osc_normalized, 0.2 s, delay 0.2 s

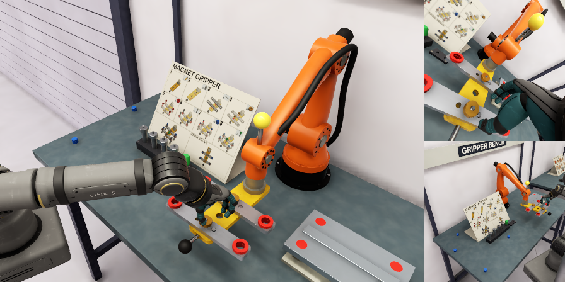R 485 -319 197, -1 0 -100, 100 4 -1, 44, tips 13 11 104, 18 68 105, 3 68 105. Base. Camera 214 -746 782, 42 69 -60, 86 -51 1

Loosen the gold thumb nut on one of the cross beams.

[-0.004, 0.011, -0.005, 0.000, 0.001, -0.225, -0.10, 0.000, 0.000, 0.000, 0.000, 0.000, 0.000, 0.000, 0.000, 0.000, 0.000, 0.000, 0.000]
